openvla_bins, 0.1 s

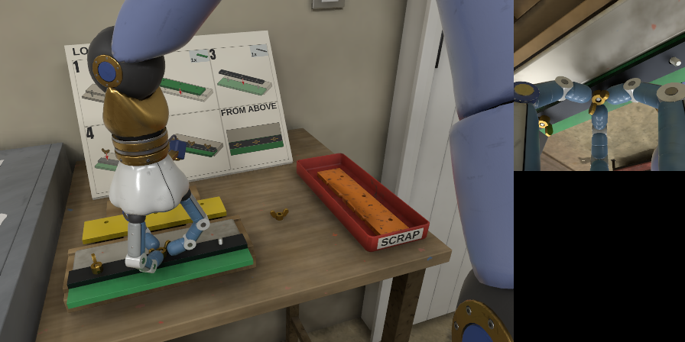R -125 113 501, 2 88 47, 75 30 -60, 16, tips 0 -18 130, 13 9 130, -12 7 129. Base. Camera 381, -2 -89 -46

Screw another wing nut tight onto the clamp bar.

129 129 127 128 128 128 68 128 127 128 130 129 128 127 129 128 128 128 128
